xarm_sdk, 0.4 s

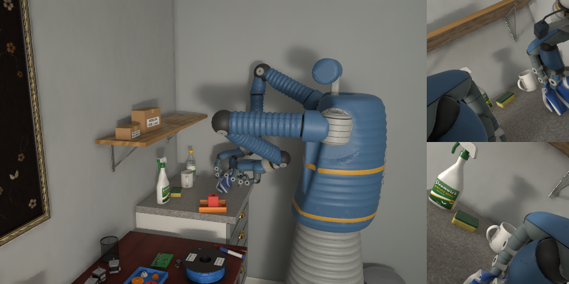R 636 -314 963, 24 0 -97, 97 0 24, 0, tips 28 67 195, 37 91 199, 7 85 197, -22 85 194. L 472 -77 1002, 37 -19 -91, -91 12 -40, 0, tips 36 -69 129, 32 -76 198, 11 -70 120, -18 -65 107. Camera 128 1709 1637, 26 -94 -21, -96 -27 0
right.set_servo_cartesian([635.6, -314.1, 963.2, 166.0, -0.1, 90.3])
right.set_gripper_position(0)
right.move_thumb(27.5, 66.6, 195.4)
right.move_index(37.2, 90.6, 199.4)
right.move_middle(7.1, 85.0, 197.3)
right.move_ring(-21.8, 84.9, 194.0)
left.set_servo_cartesian([472.1, -77.1, 1002.0, -156.2, -7.3, -100.8])
left.set_gripper_position(0)
left.move_thumb(36.5, -69.4, 129.0)
left.move_index(31.8, -76.0, 198.1)
left.move_middle(10.6, -70.0, 120.0)
left.move_ring(-18.4, -64.6, 106.7)

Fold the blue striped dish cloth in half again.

right.set_servo_cartesian([647.3, -313.4, 956.1, 165.8, -0.1, 90.2])
right.move_thumb(29.5, 83.3, 189.4)
right.move_index(36.4, 76.3, 194.2)
right.move_middle(7.5, 83.2, 196.7)
right.move_ring(-21.8, 85.5, 194.0)
left.set_servo_cartesian([472.0, -77.2, 1002.0, -156.2, -7.3, -100.8])
left.move_thumb(36.6, -70.4, 128.4)
left.move_index(31.2, -77.0, 198.1)
left.move_middle(10.4, -69.6, 119.5)
left.move_ring(-18.6, -64.0, 107.2)
